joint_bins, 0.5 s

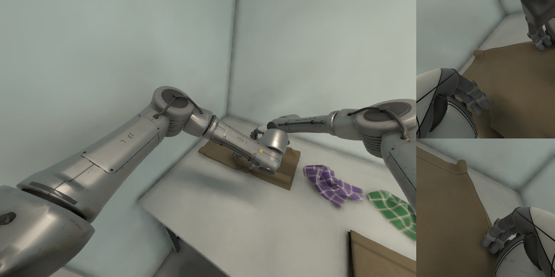R joints 87 37 -114 65 119 -18 -9, 817 -170 820, 1 1 -100, 77 64 1, 64, tips 12 11 134, 25 91 135, 7 91 135, -11 91 132. L joints 92 12 -101 88 65 -90 140, 642 -87 867, 0 1 -100, -77 -64 -1, 63, tips 12 -11 134, 25 -91 136, 7 -91 136, -11 -91 132. Torso joints 703. Base. Head 9 40. Camera 141 11 1411, 75 12 -65, 15 -99 0

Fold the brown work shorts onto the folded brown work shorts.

128 128 128 128 128 128 128 159 128 127 129 128 128 128 128 128 128 128 128 128 124 123 126 119 126 131 126 157 128 128 128 128 128 128 128 128 128 128 128 128 128 128 128 128 128 128
